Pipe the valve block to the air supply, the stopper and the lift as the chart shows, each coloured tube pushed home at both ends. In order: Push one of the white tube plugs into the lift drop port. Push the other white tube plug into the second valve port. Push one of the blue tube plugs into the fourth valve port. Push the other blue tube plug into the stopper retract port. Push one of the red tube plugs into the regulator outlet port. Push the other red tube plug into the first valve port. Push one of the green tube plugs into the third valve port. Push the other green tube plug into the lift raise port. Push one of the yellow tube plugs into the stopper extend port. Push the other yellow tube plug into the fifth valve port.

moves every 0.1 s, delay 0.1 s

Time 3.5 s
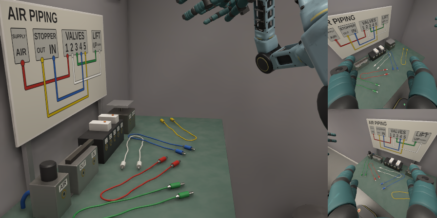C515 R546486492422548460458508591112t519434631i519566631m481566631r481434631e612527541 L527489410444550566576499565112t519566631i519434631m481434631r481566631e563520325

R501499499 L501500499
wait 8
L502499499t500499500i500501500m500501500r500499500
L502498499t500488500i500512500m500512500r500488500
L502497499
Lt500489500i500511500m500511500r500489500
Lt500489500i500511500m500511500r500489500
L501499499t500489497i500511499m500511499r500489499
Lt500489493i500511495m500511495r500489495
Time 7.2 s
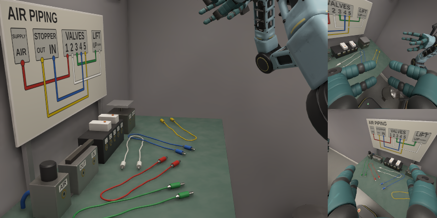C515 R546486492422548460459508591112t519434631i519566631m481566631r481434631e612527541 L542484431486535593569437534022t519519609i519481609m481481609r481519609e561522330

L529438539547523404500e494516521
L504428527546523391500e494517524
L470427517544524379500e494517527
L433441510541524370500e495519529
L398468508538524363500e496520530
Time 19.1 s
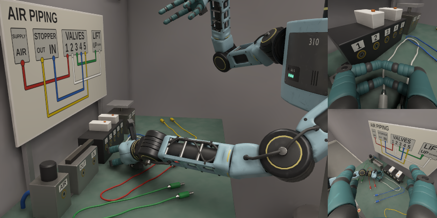C515 R514486493430548447443508582112t519434631i519566631m481566631r481434631e571527553 L470592457450541576584500554000t519504610i519494611m481496609r481508610e563559376

L512475502501504500500e498498485
L519472506501508500500
L525475511500514500500
L528481516500519500500
L530488519500523500500
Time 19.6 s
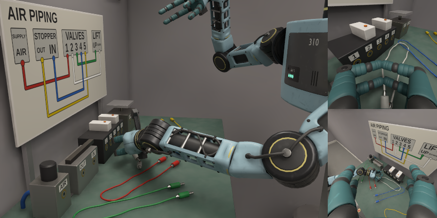C515 R514486493430548447443508582112t519434631i519566631m481566631r481434631e571527553 L477584459459541581589500545000t519504610i519494611m481496609r481508610e563559371

L531493521501524500500
L531497522501525500500
L530501521501524500500
L529505520501523500500
L526511517501520500500
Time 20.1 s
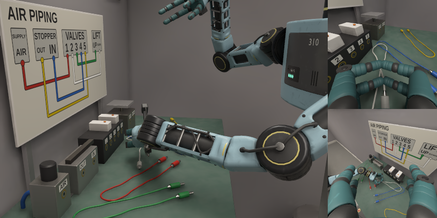C515 R513486493430548447443508582112t519434631i519566631m481566631r481434631e571526553 L488583468486541590599500516000t519504610i519494611m481496609r481508610e561557376

L521517513500515500500
L517521509500510500500
L512520506
L508518503
hold
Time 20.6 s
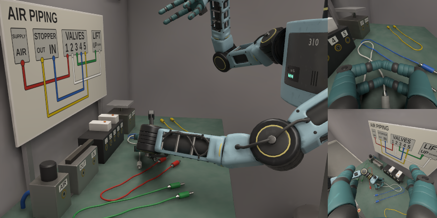C515 R513486493430548447443508582112t519434631i519566631m481566631r481434631e571526553 L494591472498540592600500502000t519504610i519494611m481496609r481508610e560556382

hold
hold
L501500499
hold
hold
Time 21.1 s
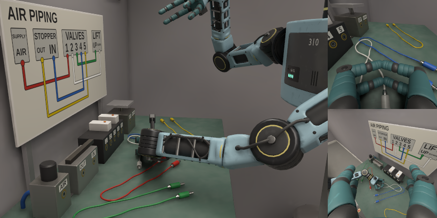C515 R514486493430548447443508582112t519434631i519566631m481566631r481434631e571526553 L495592472498541591600500502000t519504610i519494611m481496609r481508610e561556383

hold
hold
hold
hold
Lt500492493i500514488m500510491r500488490
Lt500499496i500505493m500502495r500495494
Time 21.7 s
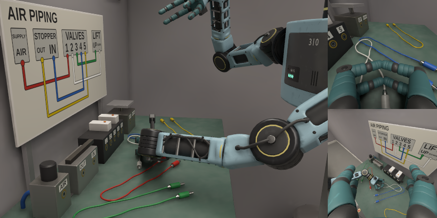C515 R513486493430548447443508582112t519434631i519566631m481566631r481434631e571526553 L495592472498541591600500502000t519504610i519494611m481496609r481508610e561556383

Lt500510498i500493497m500491499r500506498
Lt500513500i500487499m500485501r500511500
Lt500512501m500485502r500512501
Lr500508501
Lt500503500m500496500r500503500
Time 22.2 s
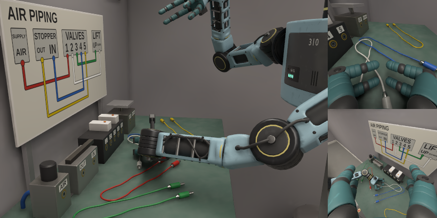C515 R513486493430548447443508582112t519434631i519566631m481566631r481434631e571526553 L495592472498541591600500502017t519517609i519483609m481483609r481518609e561556383

hold
Lt500501500m500501500
hold
hold
hold
hold
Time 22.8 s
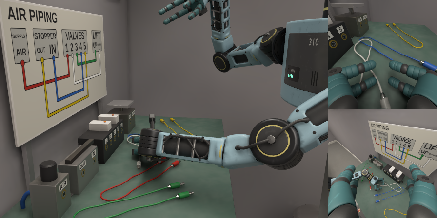C515 R513486493430548447443508582112t519434631i519566631m481566631r481434631e571526553 L495592472498541591600500502022t519519609i519481609m481481609r481519609e561556383

hold
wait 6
R502498499t500509500i500491500m500491500r500509500 L501490491500497500500
R502497499t500512500i500488500m500488500r500512500 L500481481500494500500
Rt500511500i500489500m500489500r500511500 L499471467499489500500
Rt500511499i500490499m500490499r500510499 L498466455497486500500
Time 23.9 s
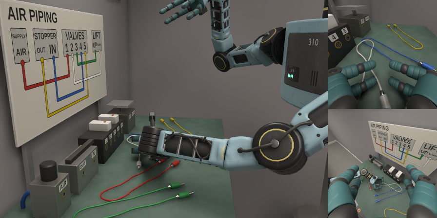C515 R514486493430548447443508582094t519445631i519556632m481556632r481444632e571526553 L494588468494541591600500507022t519519609i519481609m481481609r481519609e562558376

Rt500511499i500489499m500489499r500511499 L496465444496483500500e512503439
Rt500511494i500489496m500489496r500511496 L494466437494482499500
Rt500514486i500488489m500488489r500512489 L492468432493481498500
Rt500516483i500482483m500482483r500518483 L491470430492481497500
Rt500513486i500485484m500485484r500515484 L490472428492481497500
